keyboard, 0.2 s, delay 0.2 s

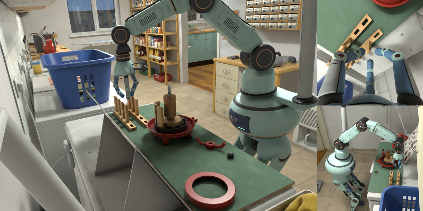R -154 312 1010, 1 100 1, -73 1 -68, 28, tips 0 -22 146, 19 11 146, -19 11 146. Base. Camera 473, -2 34 94, 100 6 0

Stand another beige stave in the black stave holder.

> a1 f11 w1 e2
